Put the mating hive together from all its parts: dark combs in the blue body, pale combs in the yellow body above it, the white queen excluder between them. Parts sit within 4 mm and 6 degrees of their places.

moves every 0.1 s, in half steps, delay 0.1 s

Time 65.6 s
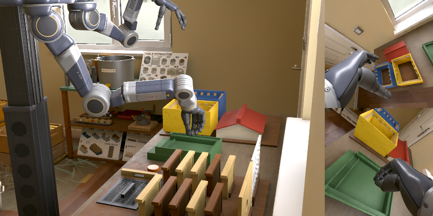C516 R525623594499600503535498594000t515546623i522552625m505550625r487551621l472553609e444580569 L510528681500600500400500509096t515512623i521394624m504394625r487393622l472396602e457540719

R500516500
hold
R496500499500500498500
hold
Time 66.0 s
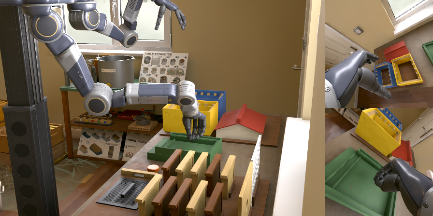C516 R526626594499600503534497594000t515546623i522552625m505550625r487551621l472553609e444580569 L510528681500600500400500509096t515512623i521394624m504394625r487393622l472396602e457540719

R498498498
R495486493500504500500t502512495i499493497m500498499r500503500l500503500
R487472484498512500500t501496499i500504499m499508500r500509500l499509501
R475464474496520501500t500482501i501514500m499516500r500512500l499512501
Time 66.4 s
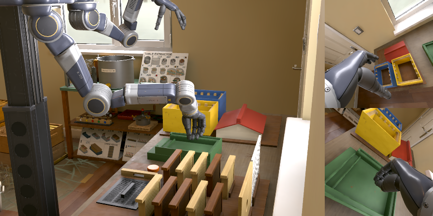C516 R526625594500600503535497594000t515546623i522553625m505551625r487551621l472553609e444580569 L510528681500600500400500509096t515512623i521394624m504394625r487393622l472396602e457540719

R467460468496528499500t500478502i500513501m500514501r500515500l500514500
R462470463498532498500t500483502i499513501m500512501r500511500
R461486457500532500500l501507499
R460496453500532500500
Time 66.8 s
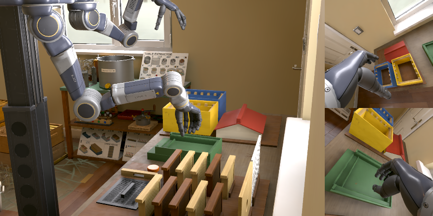C516 R518617586501600500555499583027t515526625i522568626m504567626r487568621l472569609e431586566 L510528681500600500400500510096t515512623i521394624m504394625r487393622l472396602e457540719

R460500453500534500500t500499500
R460500451502534498500
R460500451502532498500
R459500449500532500500
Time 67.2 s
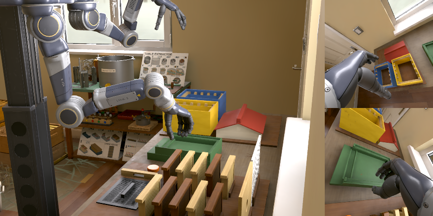C516 R510617576502600501575498566030t515525625i521570626m504569626r487569621l472572609e416589560 L510528681500600500400500510096t515512623i521394624m504394625r487393622l472396602e457540719

R459500447500534500500
R459500447502534498500
R457502445502532498500
R457502445500532500500
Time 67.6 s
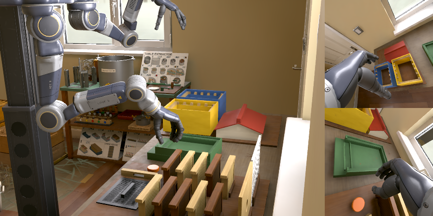C516 R501617565504600501589496545030t515525625i521570626m504569626r487569621l472572609e402589553 L510528681500600500400500509096t515512623i521394624m504394625r487393622l472396602e457540719

R459500445500532500500
R459500445502532498500e441486467
R459500445502534498500
R458500443500534498500
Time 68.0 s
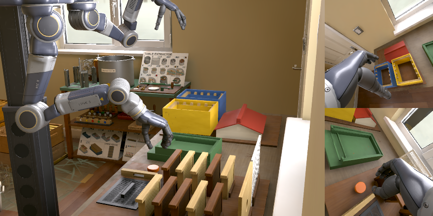C516 R492617553505600501598495522030t515525625i521570626m504569626r487569621l472572609e388586547 L510528681500600500400500509096t515512623i521394624m504394625r487393622l472396602e457540719

R458500441500532498500
R456506439500532500500
R455512437500532500500
R455518435500530498500
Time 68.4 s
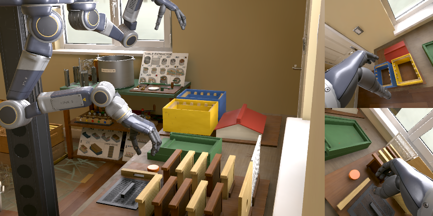C516 R484617541505600500600495499030t515525625i521570626m504569626r487569621l472572609e379582545 L510528680500600500400500509096t515512623i521394624m504394625r487393622l472396602e457540719

R455524435500528498500
R457534437500528498500
R462544442500530498500
R476550458500524500500
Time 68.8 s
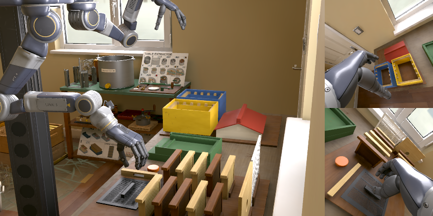C516 R475623527507600498597493477030t515525625i521570626m504569626r487569621l472572609e369577546 L510528680500600500400500509096t515512623i521394624m504394625r487393622l472396602e457540719

R489554476500516500500
R496546489
R495534495
R495518497
